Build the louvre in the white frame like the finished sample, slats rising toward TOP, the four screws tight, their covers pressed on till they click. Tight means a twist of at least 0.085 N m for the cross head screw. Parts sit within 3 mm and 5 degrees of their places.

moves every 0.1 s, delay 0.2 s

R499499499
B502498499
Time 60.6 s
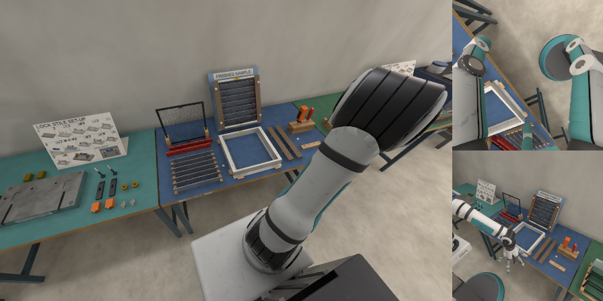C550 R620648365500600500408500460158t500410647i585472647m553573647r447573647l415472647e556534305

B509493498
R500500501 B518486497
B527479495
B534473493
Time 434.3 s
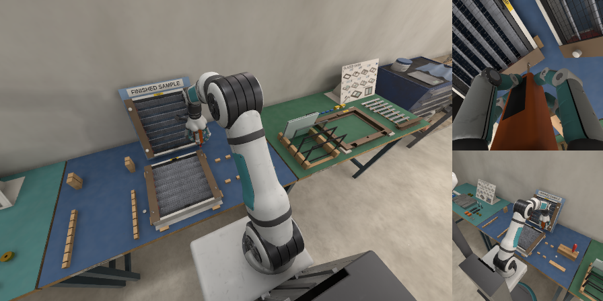C550 R462657411499600498592502540042t500473646i526491646m517525645r482524645l475492646e504547332

hold
hold
hold
R501501499t499526484i465508477m496474488
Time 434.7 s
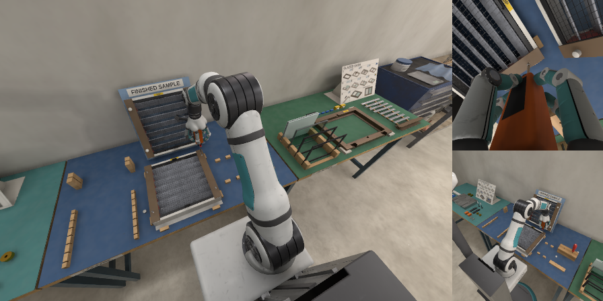C550 R462657411499600499592502540042t500473646i526491646m517525645r482524645l475491646e504547332

hold
hold
hold
hold
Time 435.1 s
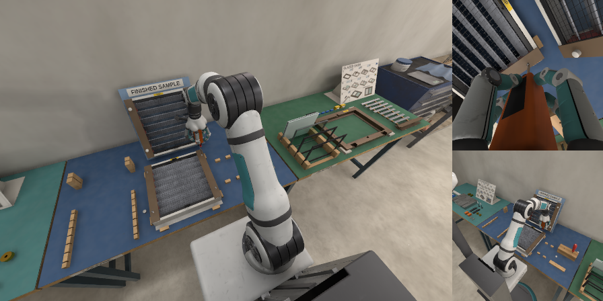C550 R462657411499600499592501540042t500473646i526491646m518525645r482524645l475492646e504547332

hold
hold
Rt499526484m497474488r504471485l536509475
hold
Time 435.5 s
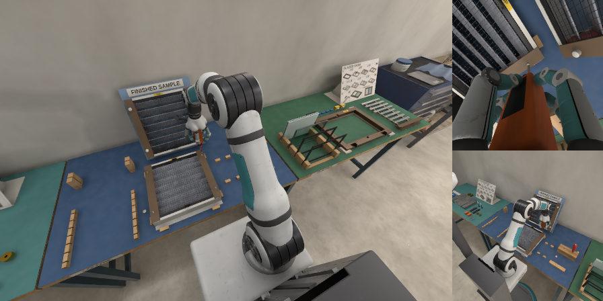C550 R462657411499600499592501540042t500473646i526491646m518525645r482524645l475491646e504547332

hold
Rt499526484i465508477m497475489r504471486l535509477
hold
hold
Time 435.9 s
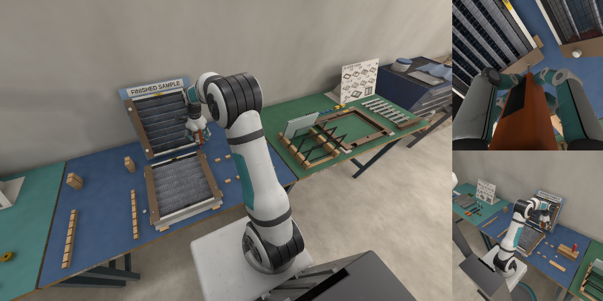C550 R462657411500600499592501540042t500473646i526491646m518525645r482524645l475491646e504547332

hold
hold
Rt499527484m498475489r503472487
hold
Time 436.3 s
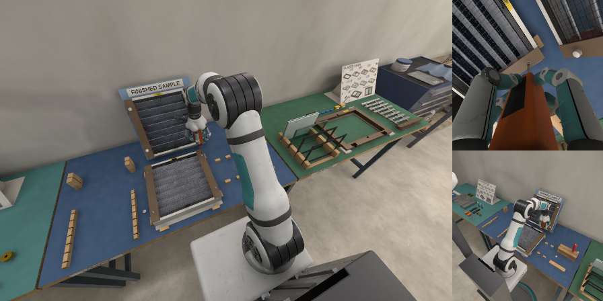C550 R462657411500600498592501540042t500473646i526491646m518525645r482524645l475491646e504547332

hold
R502501499t499527484i464507477r504472487l536509476
R502502499
R502502499
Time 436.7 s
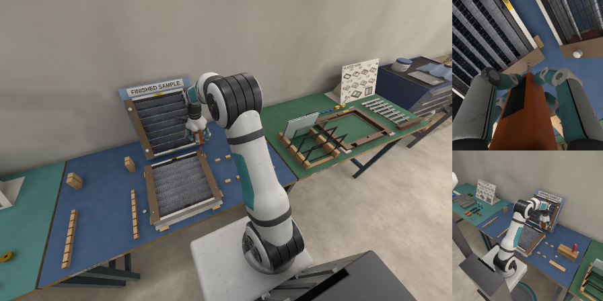C550 R462658411499600498592501540042t500473646i526491646m518525645r482524645l475491646e504547332

hold
hold
hold
R502502499
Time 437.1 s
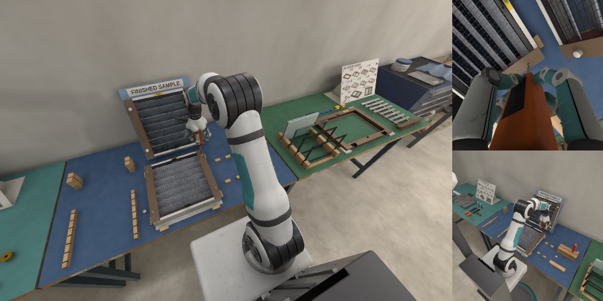C550 R462658411499600498592501540042t500473646i526490646m518524645r482524645l475491646e504547332

hold
Rt499527483m499475489l535508476
hold
hold
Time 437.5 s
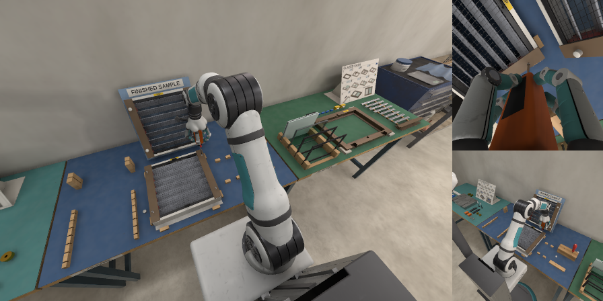C550 R462658411499600498592502540042t500473646i526490646m518524645r482524645l475491646e504547332

hold
hold
hold
hold
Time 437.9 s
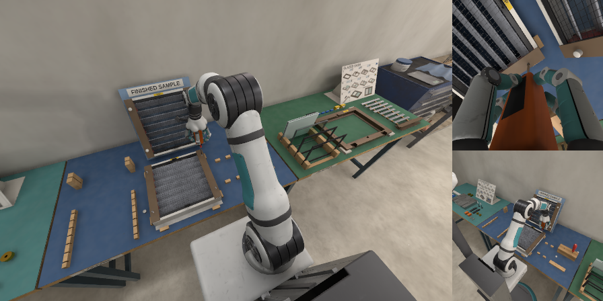C550 R462658411499600498592502540042t500473645i526490646m518524645r482524645l475491646e504547332

Rt499527483m499476490r503473487
hold
hold
hold
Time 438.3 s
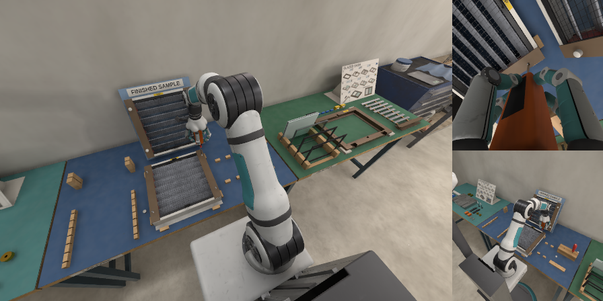C550 R462658411499600498592501540042t500473645i526490646m518524645r482524645l475491646e504547332

hold
hold
hold
hold
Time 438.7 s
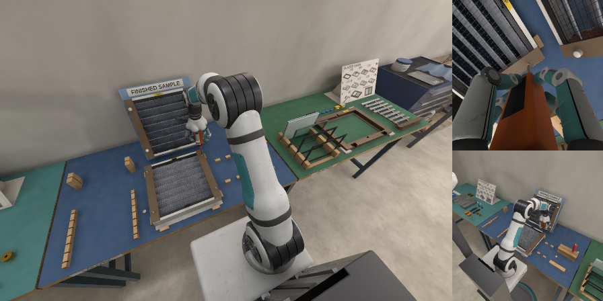C550 R462658411499600498592501540042t500473645i526490646m518524645r482524645l475491646e504547332

hold
hold
hold
Rt499527484m500476491r503474488l536507476
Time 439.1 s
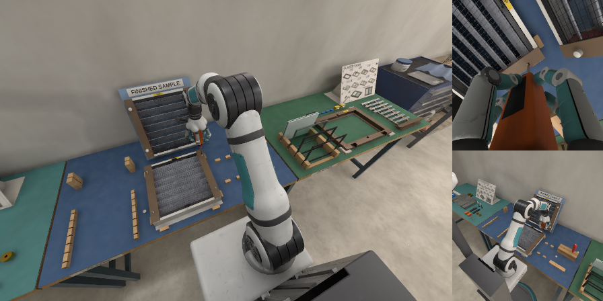C550 R462658411499600498592501540042t500473645i526490646m518524645r482524645l475491646e504547332

hold
hold
Rt499527483i464507476
hold
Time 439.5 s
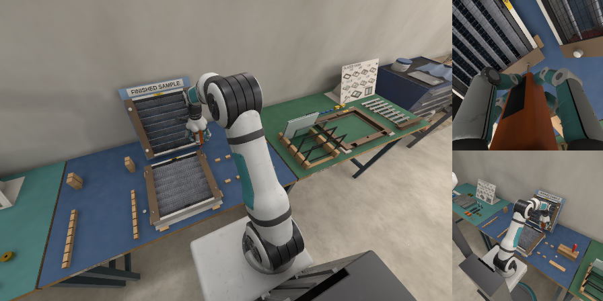C550 R462658411499600498592501540042t500473645i526490646m518524645r482524645l475491646e504547332

hold
hold
hold
hold
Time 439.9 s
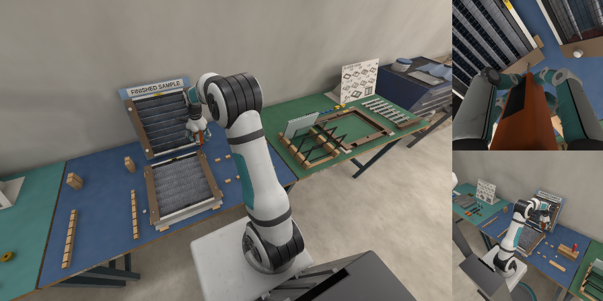C550 R462658411499600498592501540042t500473645i526490646m518524645r482524645l475491646e504547332

hold
Rt499527483l536506476
Rt499527483
Rt499527483
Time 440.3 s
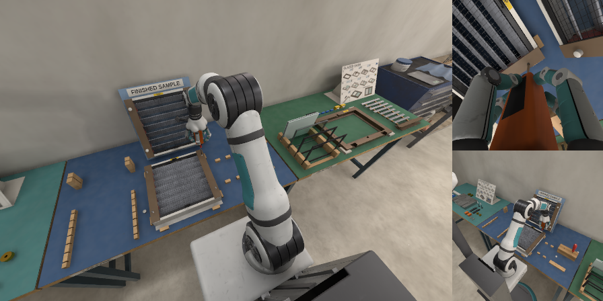C550 R462658411499600498592501540042t500473645i526490646m518524645r482524645l475491646e504547332

Rt499527483
Rt499527483
Rt499527483i463506476
Rt499527483
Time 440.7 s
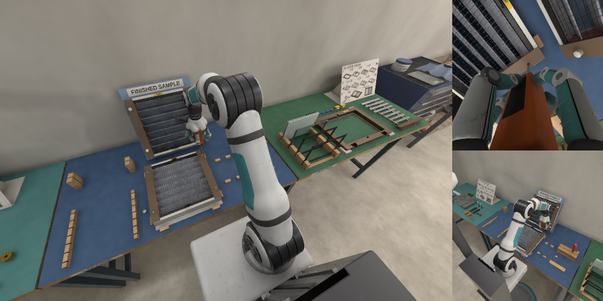C550 R462659411499600498592501540042t500473645i526490646m518524645r482524645l475491646e504547332

Rt499527483m500477491
Rt499527483r503474489
Rt499527483
Rt499527483
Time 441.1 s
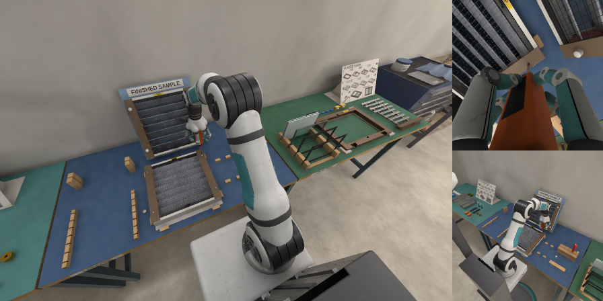C550 R462659411499600498592501540042t500473645i526490646m518524645r482524645l475491646e504547332

Rt499527483
Rt499527483
Rt499527483
Rt499527483m501477491l536505476
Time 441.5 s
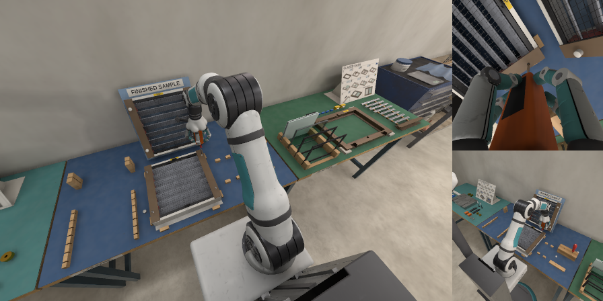C550 R462659411499600498592501540042t500473645i526490646m518524645r482524645l475491646e504547332

Rt499527483
Rt499527483
Rt499527484r503475489
Rt499527484
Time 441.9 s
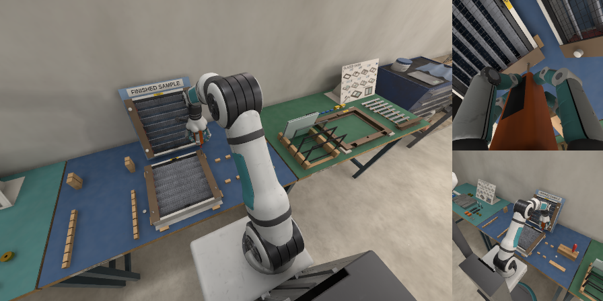C550 R462659411499600498592501540042t500473645i526490646m519524645r482524645l475491646e504547332

Rt499527484
Rt499528484
Rt499528484
R501500500t499528483
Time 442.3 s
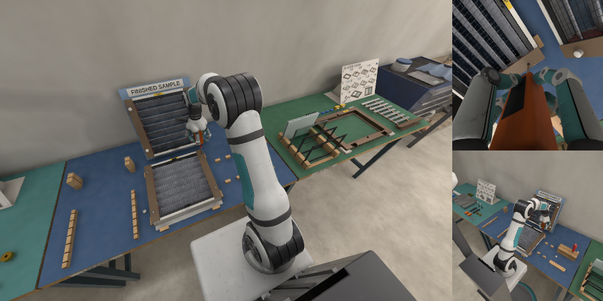C550 R462659411499600498592501540042t500473645i526490646m519524645r482524645l475491646e504547332

R501501500t499528483
R501502499t499528483m501478492
R501504499t499528483
R501505499t499528483
R501506499t499528483
R502507499t499528483
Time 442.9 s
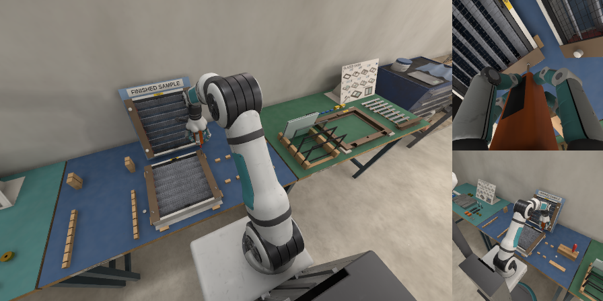C550 R462659411499600499592501540042t500473645i526490646m519524645r482524645l475491646e504548332

R502508499t499528483
Rt499528483
Rt499528483l536504476
Rt499528483
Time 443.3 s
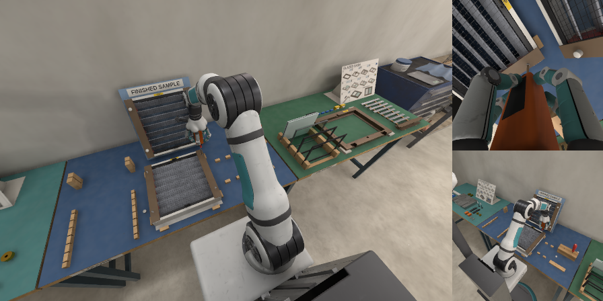C550 R462659412499600499592501540042t500473645i526490646m519524645r483524645l476491646e503548333

Rt499528483
Rt499528483
Rt499528483
Rt499528483
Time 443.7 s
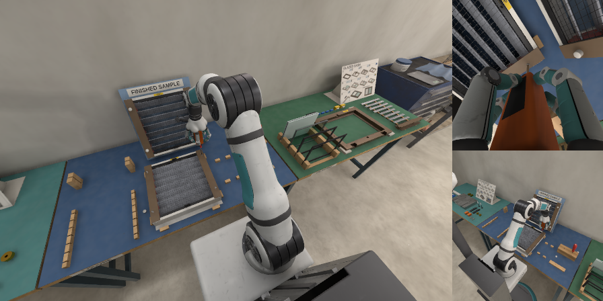C550 R462659412499600499592501540042t500473645i526490646m519524645r483524645l476491646e503548333

Rt499528483
Rt499528483
Rt499528483
Rt499528483r503476489
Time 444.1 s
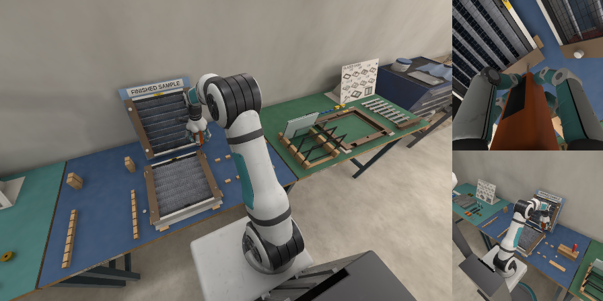C550 R462660412499600499592501540042t500473645i526490646m519524645r482524645l476491646e503548333

Rt499528483
Rt499528483
Rt499528483m500479492
Rt499528483l536502477
